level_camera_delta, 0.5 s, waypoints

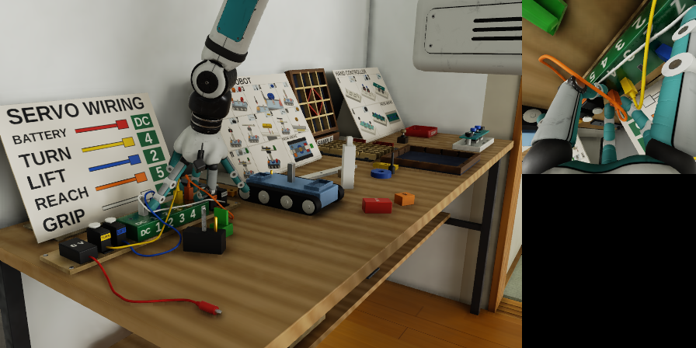R -139 289 932, -22 95 23, -61 -32 73, 28, tips 0 -17 142, 115 -36 127, 13 22 147, -13 20 146, -109 -35 133. Base. Camera 342, 0 26 97, 100 0 0

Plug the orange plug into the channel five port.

R500502500500500500511t500483510i504498495m502499500r500500500l494498494 B500500500
